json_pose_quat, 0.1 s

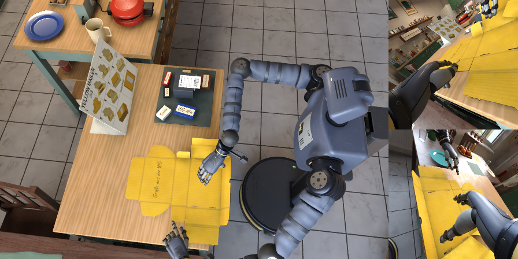R 465 138 962, -5 6 -100, 65 76 1, 96, tips 15 -12 123, 21 106 124, 4 106 126, -12 106 122, -28 105 102. L 588 426 880, 13 -35 -93, -61 70 -36, 0, tips 47 -86 94, 29 -122 116, 5 -49 102, -12 -57 109, -33 -74 104. Base. Camera 470 552 2304, 8 -42 -90, -99 -13 -3
{"right": {"position": [0.465, 0.138, 0.962], "rotation": [0.035, -0.348, -0.937, -0.020], "gripper": 0.096, "thumb": [0.015, -0.012, 0.123], "index": [0.021, 0.106, 0.124], "middle": [0.004, 0.106, 0.126], "ring": [-0.012, 0.106, 0.122], "little": [-0.028, 0.105, 0.102]}, "left": {"position": [0.588, 0.426, 0.880], "rotation": [0.003, -0.333, 0.923, -0.192], "gripper": 0.000, "thumb": [0.047, -0.086, 0.094], "index": [0.029, -0.122, 0.116], "middle": [0.005, -0.049, 0.102], "ring": [-0.012, -0.057, 0.109], "little": [-0.033, -0.074, 0.104]}, "base": [0.000, 0.000, 0.000]}

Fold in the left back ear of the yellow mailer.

{"right": {"position": [0.463, 0.156, 0.960], "rotation": [0.032, -0.344, -0.938, -0.014], "middle": [0.004, 0.107, 0.125], "ring": [-0.012, 0.107, 0.121]}, "left": {"position": [0.587, 0.441, 0.873], "rotation": [0.001, -0.336, 0.921, -0.200], "thumb": [0.033, -0.080, 0.094], "index": [0.029, -0.113, 0.120], "middle": [0.005, -0.039, 0.069], "ring": [-0.010, -0.036, 0.064], "little": [-0.022, -0.037, 0.056]}, "base": [0.000, 0.000, 0.003]}
